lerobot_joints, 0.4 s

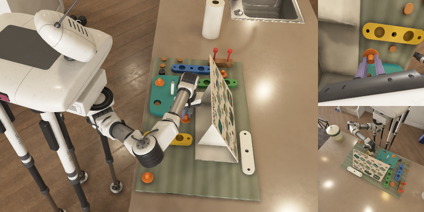R joints 38 109 -76 123 -67 92 -37, 577 176 113, 0 0 -100, -82 -57 0, 19. Torso joints 631. Base. Camera 742 -720 1226, -20 62 -76, 95 32 1
{"j1.pos": 37.9, "j2.pos": 108.6, "j3.pos": -75.7, "j4.pos": 122.7, "j5.pos": -66.9, "j6.pos": 91.5, "j7.pos": -37.0, "grip.pos": 17, "t1.pos": 630.6, "forward.pos": 0.0, "left.pos": 0.0, "turn_left.pos": 0.0}

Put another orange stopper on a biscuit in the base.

{"j1.pos": 21.4, "j2.pos": 108.2, "j3.pos": -77.8, "j4.pos": 116.4, "j5.pos": -68.6, "j6.pos": 92.3, "j7.pos": -27.1, "grip.pos": 13, "t1.pos": 630.0, "forward.pos": 0.0, "left.pos": 0.0, "turn_left.pos": 0.0}
